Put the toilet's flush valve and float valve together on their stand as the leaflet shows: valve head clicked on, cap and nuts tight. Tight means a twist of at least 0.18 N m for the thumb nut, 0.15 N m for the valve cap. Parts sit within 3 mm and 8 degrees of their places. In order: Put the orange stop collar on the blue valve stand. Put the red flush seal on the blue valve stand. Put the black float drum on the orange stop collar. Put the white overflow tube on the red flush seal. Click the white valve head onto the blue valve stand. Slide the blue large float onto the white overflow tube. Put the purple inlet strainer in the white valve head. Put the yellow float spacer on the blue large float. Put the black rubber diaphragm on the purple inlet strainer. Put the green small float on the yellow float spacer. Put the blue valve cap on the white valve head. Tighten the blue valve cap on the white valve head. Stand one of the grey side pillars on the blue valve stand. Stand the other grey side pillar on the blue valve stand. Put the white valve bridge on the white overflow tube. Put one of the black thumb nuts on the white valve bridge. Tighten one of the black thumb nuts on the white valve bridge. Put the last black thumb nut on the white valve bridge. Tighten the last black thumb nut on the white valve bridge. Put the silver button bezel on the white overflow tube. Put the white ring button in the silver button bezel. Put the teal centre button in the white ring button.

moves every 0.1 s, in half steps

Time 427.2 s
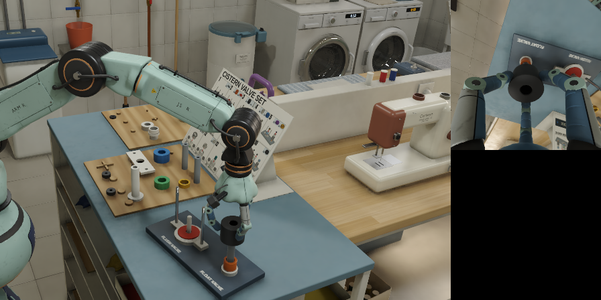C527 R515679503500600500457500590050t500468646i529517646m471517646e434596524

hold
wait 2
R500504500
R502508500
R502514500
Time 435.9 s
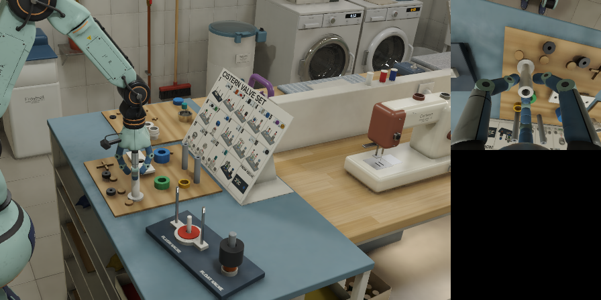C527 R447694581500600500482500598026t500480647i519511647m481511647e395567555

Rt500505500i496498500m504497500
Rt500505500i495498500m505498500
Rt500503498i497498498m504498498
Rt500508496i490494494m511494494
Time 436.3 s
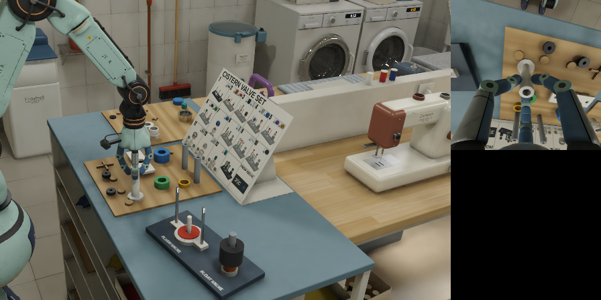C527 R447694581500600500482500598020t500483647i516510647m484509648e395567555

Rt500513492i483490489m517490489
Rt500515492i481489488m519489488
Rt500510495i487493493m513493493
Rt500509496
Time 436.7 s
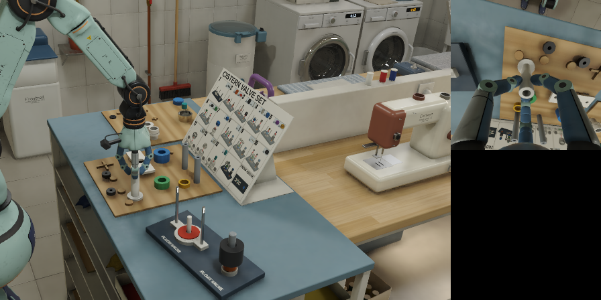C527 R447694581500600500482500598017t500485646i515509646m485508646e395567555

hold
hold
R500494500
R498486500
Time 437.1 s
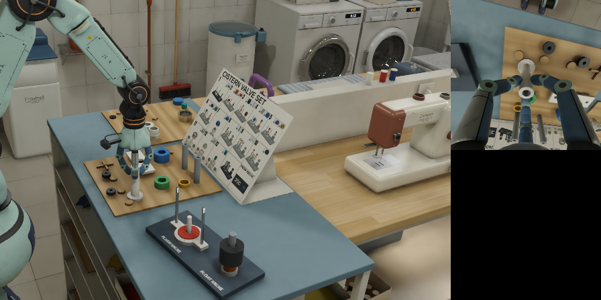C527 R447693581500600500482500598018t500484646i515509646m484508646e395566555

R498476500
R496468499
R496458499
R498448502
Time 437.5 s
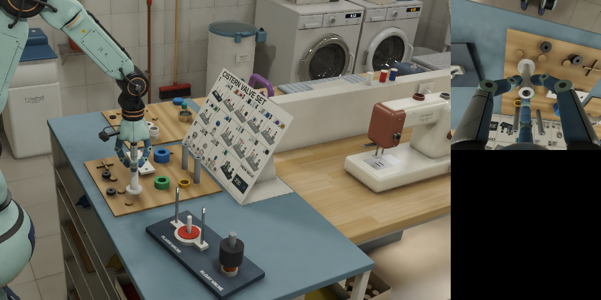C527 R446686581500600500482500598018t500484646i515509646m484508646e390564553

R502436500
R505426497
R510420492t500510495i487492493m515493492
R517422485t500512494i485491492m517492491
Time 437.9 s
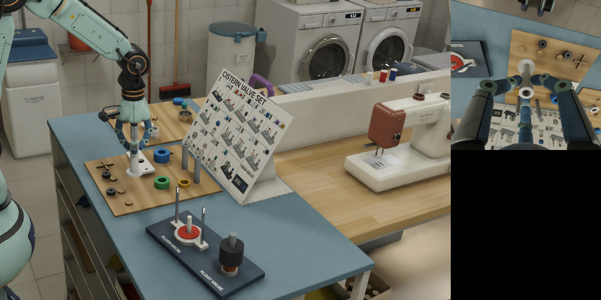C527 R447671580500600500482500598018t500484646i515509646m484508646e382561548

R525430476t500513494i483490491m518491490
R533436468t500514493i482490490m519490489
R539452457
R547464446t500511495i485491492m517492491
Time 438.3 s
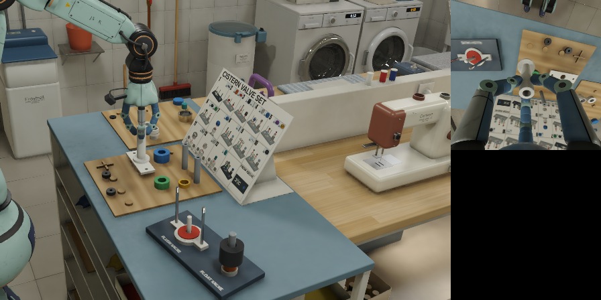C527 R454657573500600500482500598017t500485646i515508646m485509646e379560546

R552480443t500513494i483491491m518491490
R552492443t500511495i485492492m517492491
R549498447t500513494i483491491m518490490
R552498445t500511495i484492492m517491491
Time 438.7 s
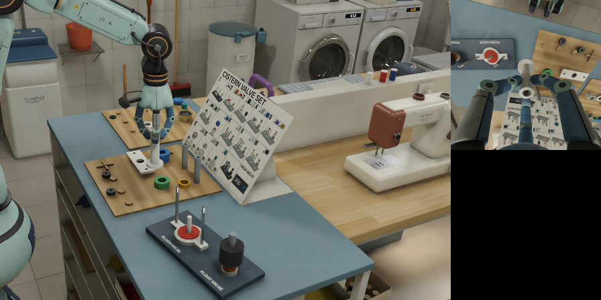C527 R465654561500600500482500598017t500485646i515508646m485509646e386561545

R554496444t500510495i486493493m515492492
R554496444
R554498444t500509496i487493494m514493493
R553500441
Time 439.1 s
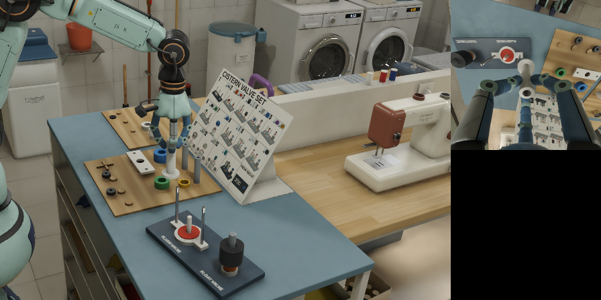C527 R477653548500600500482500598017t500485646i515509646m485509646e395565543

R551506441t500510495i485492492m516492491
R548514442t500509496i487493493m514493493
R539528457t500510495i485492492m516492492
R528538473t500512494i483491491m518491490
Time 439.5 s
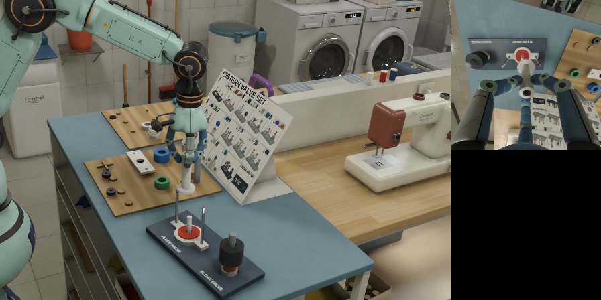C527 R487657536499600500482500598017t500485646i515509646m485509646e404569540

R515540487t500510495i485492492m516492491
R505540495t500509496i487494493m514493493
R500532500
R500524502
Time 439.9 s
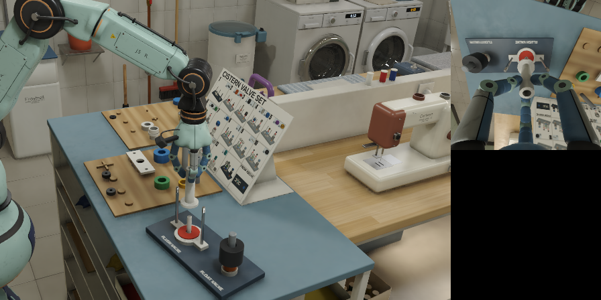C527 R489665534500600500482500598017t500485646i515509646m484509646e408571539

R500514502
R500506502
hold
R500502500
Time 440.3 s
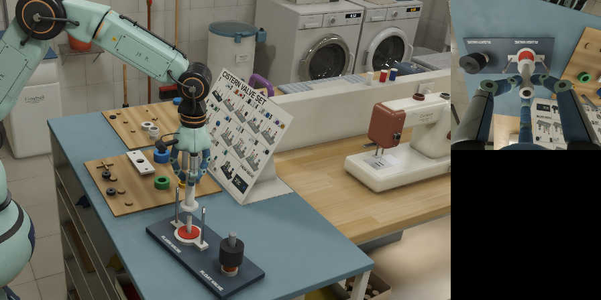C527 R489667534500600500482500598017t500485646i515509646m484509646e409572539

hold
R500500500
hold
R500504500
R500510500
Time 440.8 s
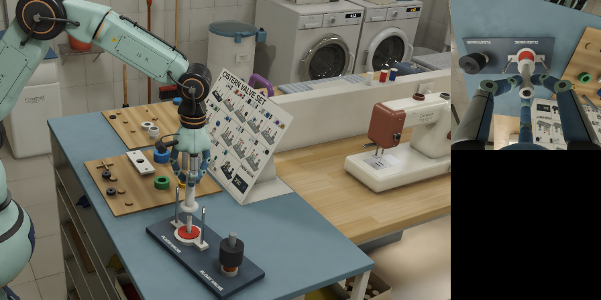C527 R489668534500600500482500598017t500485646i515509646m484509646e409572539

R500512500m515494493
R500512502
R500510502
R502510500
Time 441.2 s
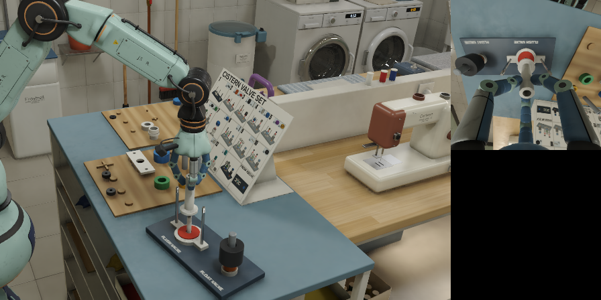C527 R489670535500600500482500598018t500485646i515509646m485509646e410572539

R502510500
R502510498
R500510498
R498510500
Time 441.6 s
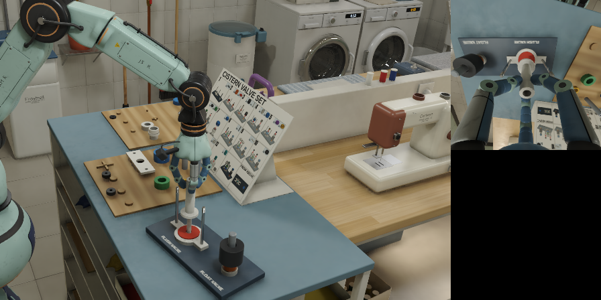C527 R489673534500600500482500598018t500485646i515509646m485509646e411573539

R498510500
R500510500
R500510500
R500510502
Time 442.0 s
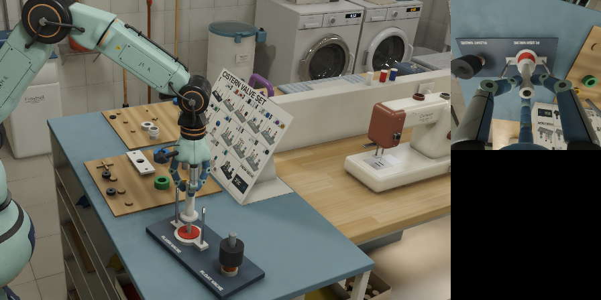C527 R489675534500600500482500598018t500485646i515509646m485509646e411574539

R500510500
R500510500
R500510498
R500510500
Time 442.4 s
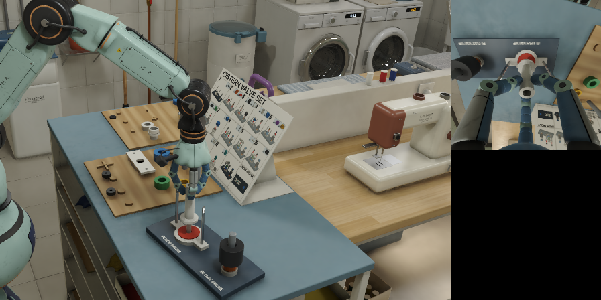C527 R489677534500600500482500598018t500485646i515509646m485509646e412574539

R500510500
R500510500i486495493m515493492
R502510500
R502510502
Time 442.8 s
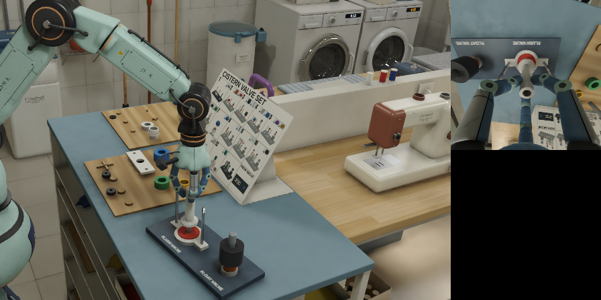C527 R489679534500600500482500598018t500485646i515509646m484509646e413575539

R500510502
R500510500
R500510500
R498510500
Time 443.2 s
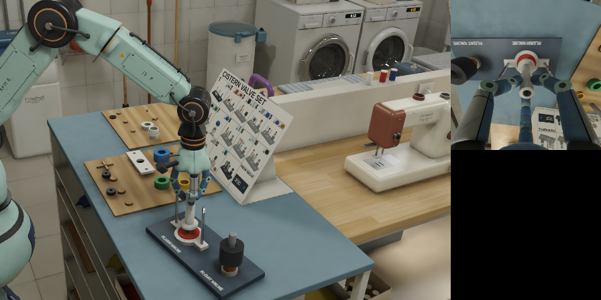C527 R489682535500600500482500598017t500485646i515509646m484509646e414576539

R498510500
R500510500
R500512500
R500512500
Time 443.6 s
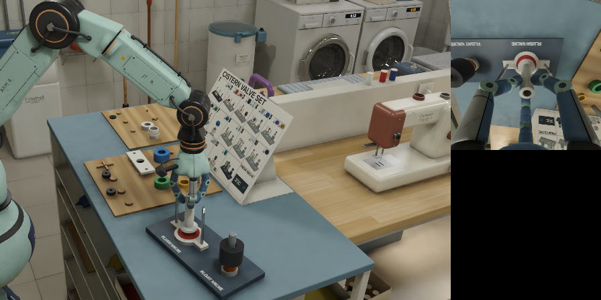C527 R489684535500600500482500598017t500485646i515509646m484509646e415576539

R500510500
R500510500t500508496m516494492
R500512500
R500510500
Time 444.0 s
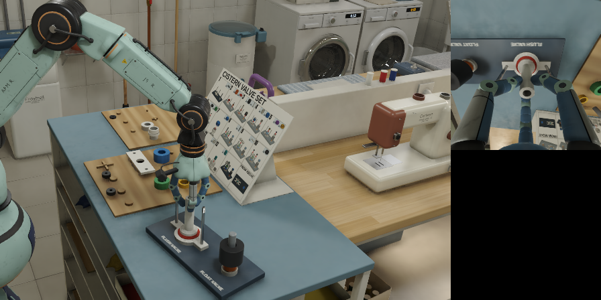C527 R489686535500600500482500598018t500485646i515509646m484509646e416577539

R500506500
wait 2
Rt500504498i493497497m508497496
Rt500501500i499500500m501500500
Rt500498500i502501500m498501500
Rt500496500i503502500m497502500
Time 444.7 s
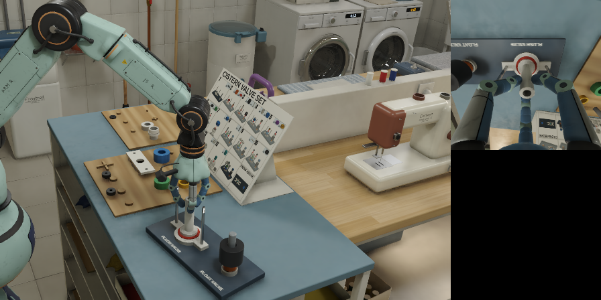C527 R489687535500600500482500598021t500483646i517510646m483510647e416577539

Rt500488500i509505500m491505500
Rt500487500i511506500m490506500
Ri507504500m493504500
Rt500496500i503501500
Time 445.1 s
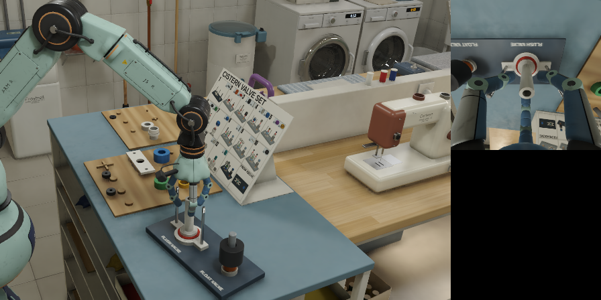C527 R489687535500600500482500598044t500470646i526515646m474515647e417577539

hold
hold
R500496500
R500488502
R500476502
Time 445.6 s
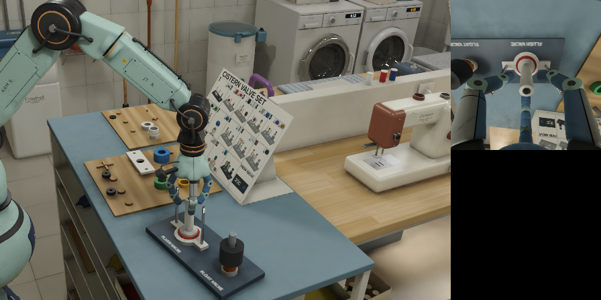C527 R489686535500600500482500598044t500470646i526515646m474515647e416577539

R500462500
R498446502t500499500i501500500
R496434507
R490438529500498500500t500499500i501501500m499501500
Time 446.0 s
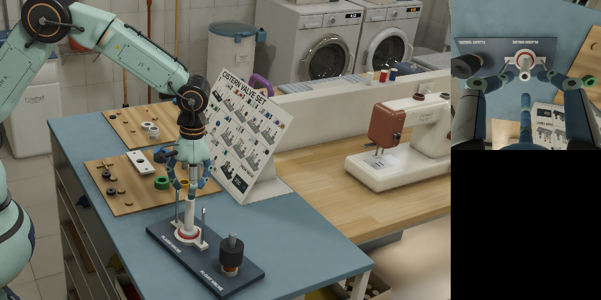C527 R488673536500600500482500598045t500469646i527515646m474515647e411573539

R480456557500496500500t500499500
R472478578500496500500t500499500i501501500m499501500
R468492589500496500500t500499500
R465500593500496500500t500498500i501501500m499501500
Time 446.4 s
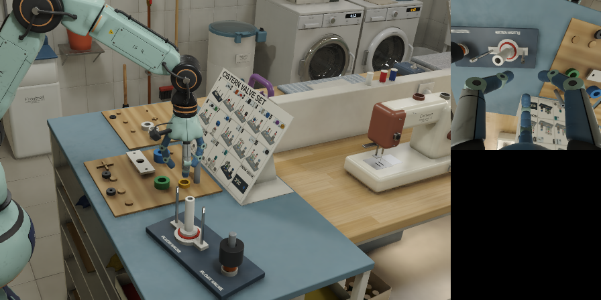C527 R482669554501600499479501598048t500468646i528516646m472516647e405570545

R463502595502496502500t500499500
R465502593502496502500t500499500i501501500m498501500
R467504591502494500500t500499500
R470504590t500498500i502501500
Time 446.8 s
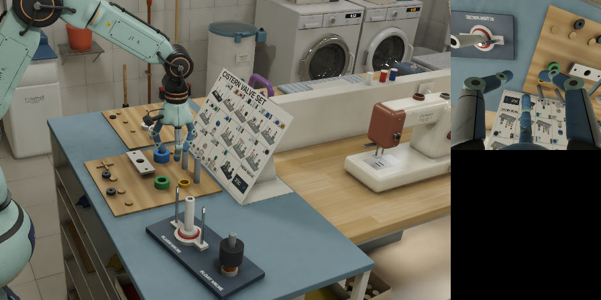C527 R475669574501600499476501597051t500466646i529517647m471517647e401568551

R470502588502496500500t500499500m499500500
R470504590500494500500t500499500m499500500
R467504591t500499500
R467504591502496500500t500498500i501501500m499501500
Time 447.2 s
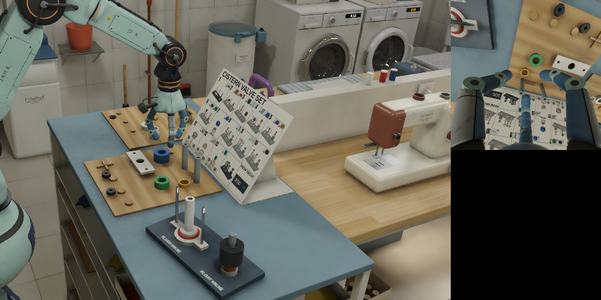C527 R470670591501600499473501596053t500465646i530518647m470517647e400569557

R467504595502494500500t500499500m499501500
R467504593t500499500i502501500m498501500
R464504587502496500500t500499500
R465504585502494500500
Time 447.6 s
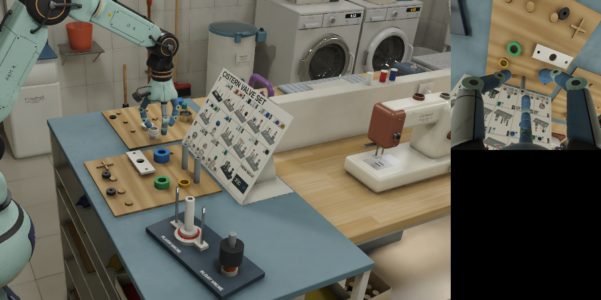C527 R461671614501600499469501595057t500463646i532519647m468518647e399571565

R462504586t500499500
R463506593502496502500t500498500i501500500m499501500
R465506595502494500500t500499500
R467508595502494500500t500499500i501501500m499501500
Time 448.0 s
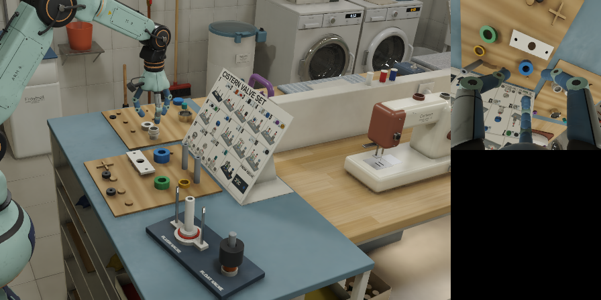C527 R454672635501600499465501594059t500462646i533519647m467519647e399575575

R471512592502494500500
R479520594502494500500m499500500
R483524595500494500500
R486528593500494500500
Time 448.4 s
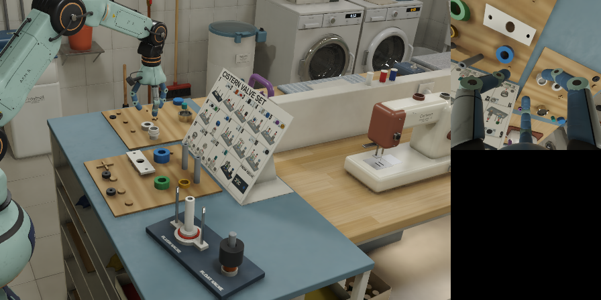C527 R450676655500600499461501592060t500462646i533519647m467519647e401584587

R490532590502492500500
R494536582502492500500
R496540573502494500500
R497544555502496498500
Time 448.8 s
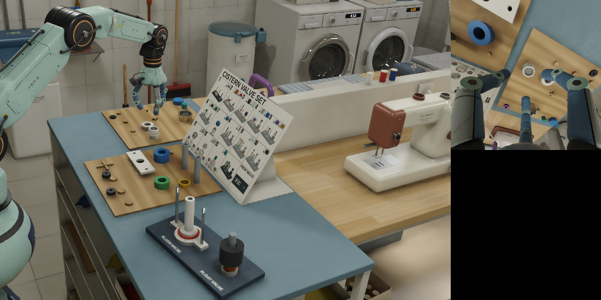C527 R448684672500600499457501590061t500462646i533520647m467519647e404599600

R497550536
R500546518
R500540508
R502528502
